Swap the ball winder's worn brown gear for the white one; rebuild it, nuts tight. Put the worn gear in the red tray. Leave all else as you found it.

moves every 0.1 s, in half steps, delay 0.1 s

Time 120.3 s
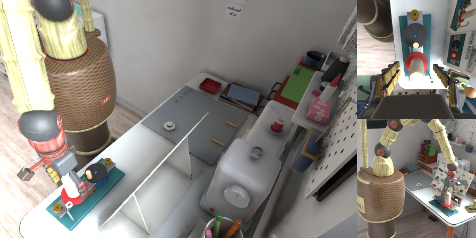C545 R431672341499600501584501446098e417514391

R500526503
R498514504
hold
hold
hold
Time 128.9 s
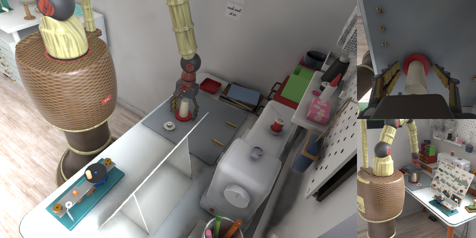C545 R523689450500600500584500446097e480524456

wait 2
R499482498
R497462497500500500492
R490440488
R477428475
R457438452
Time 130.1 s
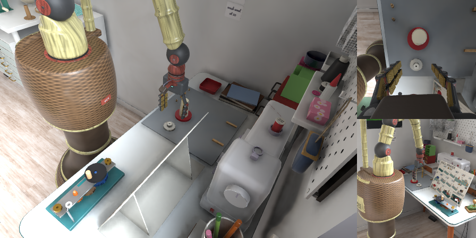C545 R505671430500600501584500446089e461506443

R429478418
R429476418
R429476418
R429478418
R426478418
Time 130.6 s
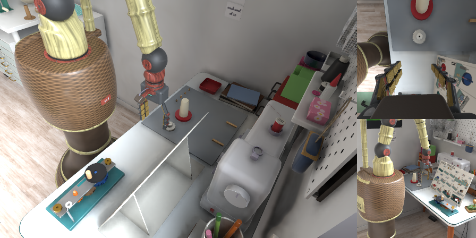C545 R486665409501600501584500446089e447501431

R426478418
R429478418
R429478418
R429476418
R429476418
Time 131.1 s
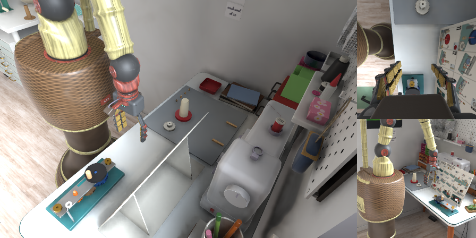C545 R467660387501600502584500446089e434498422

R429478418
R429478418
R431484420
R433494426
R450524446
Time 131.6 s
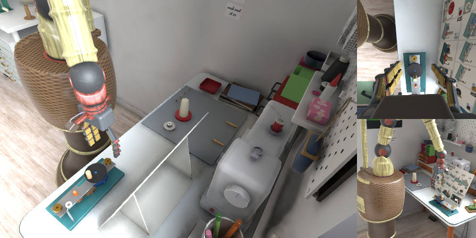C545 R449655365501600501584500446089e422498413

R470550468
R488552489
R499534498
R500514503
hold
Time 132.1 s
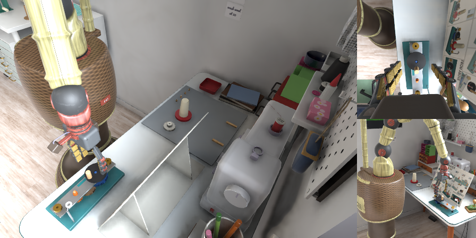C545 R443665359500600501584501446089e423505405

hold
hold
hold
R500498503
R499498506
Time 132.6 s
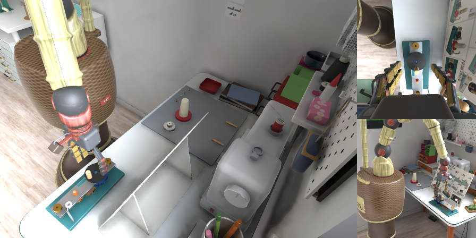C545 R443666359500600501584500446089e423505405

R501498507
hold
hold
hold
R500510503
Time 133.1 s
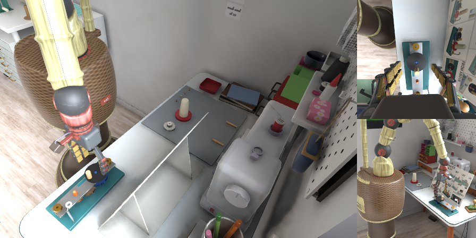C545 R443666359500600501584500446089e423505405

R500524503
R498540504
R498544501
R498538504
R498522501
